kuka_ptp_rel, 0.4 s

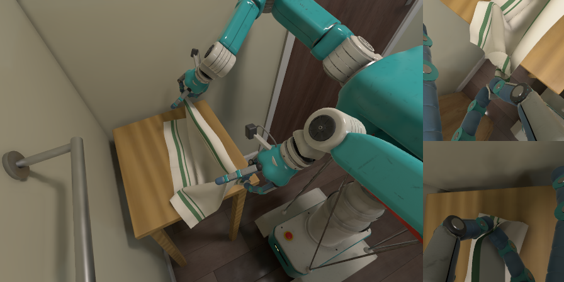R joints 119 97 -122 119 61 -76 -81, 465 -528 914, 38 -54 -75, -51 56 -66, 0, tips 0 -9 122, 75 0 122, 0 3 118, -75 0 122. L joints 118 21 -85 95 -102 66 7, 455 -120 945, 49 -28 -83, -20 -96 21, 0, tips 0 4 124, 83 0 119, 0 -10 124, -75 0 122. Torso joints 315. Camera 613 60 1383, -24 -58 -78, -91 42 -3

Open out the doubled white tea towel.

R: PTP_REL {A1 -3.49, A2 1.93, A3 -1.31, A4 5.37, A5 0.76, A6 -3.94, A7 6.28}
L: PTP_REL {A1 -2.20, A2 -2.75, A3 -0.93, A4 5.51, A5 0.35, A6 0.96, A7 5.99}
L: GRIP(0.0)
